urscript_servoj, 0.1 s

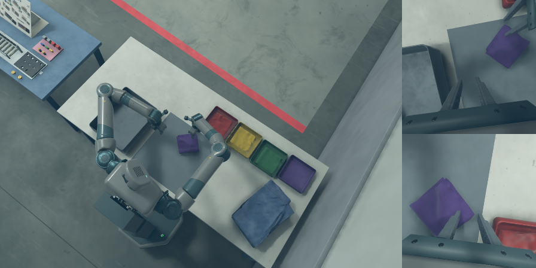R joints 95 7 -121 79 104 -62 -23, 633 2 824, -5 0 -100, 100 -2 -5, 52. L joints 94 47 -98 130 89 -84 82, 463 199 947, 0 0 -100, -3 -100 0, 40. Torso joints 708. Base. Camera -34 -400 2976, 30 16 -94, 58 -81 5
servoj([1.6535, 0.1198, -2.1145, 1.3780, 1.8214, -1.0843, -0.3933]) # right
rq_move(151) # right
servoj([1.6427, 0.8117, -1.7085, 2.2739, 1.5489, -1.4723, 1.4323]) # left
rq_move(175) # left
set_torso([0.708])
set_base([0.000, 0.000, 0.0000])

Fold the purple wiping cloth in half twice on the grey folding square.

servoj([1.6387, 0.1163, -2.1186, 1.3674, 1.8109, -1.0759, -0.3942]) # right
set_base([0.000, 0.000, 0.0004])
